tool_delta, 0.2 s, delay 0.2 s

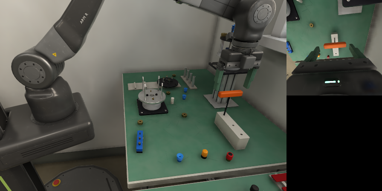R 303 261 507, 0 100 1, 99 0 13, 100. Base. Camera 1259, 0 51 86, 100 1 0

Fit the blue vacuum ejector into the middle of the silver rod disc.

R488416480500500504450
